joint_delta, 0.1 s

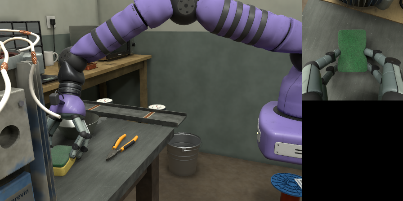R joints -25 64 -5 57 40 62 -15, 624 367 24, -15 48 -87, 95 30 0, 51, tips 18 -33 147, 18 33 147, -18 35 147, -18 -35 147. Torso joints 507. Camera 162 848 348, 39 -88 -29, -92 -40 -1

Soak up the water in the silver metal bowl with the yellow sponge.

R502487499501496511506449t500525493i500465488m500465489r500535489
